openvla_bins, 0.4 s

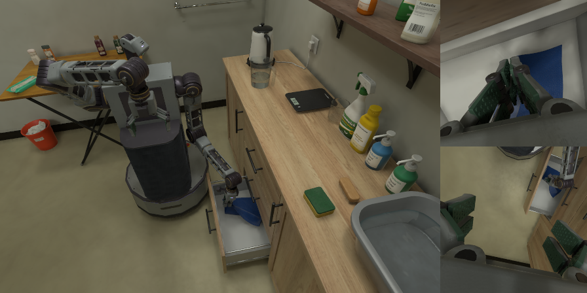R -253 -61 923, 5 72 70, 98 -16 9, 112. L 45 359 1560, -13 74 66, -17 -67 72, 3. Camera 1578, -6 -72 -69

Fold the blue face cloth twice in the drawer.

128 128 128 128 128 128 255 114 113 185 124 112 144 0
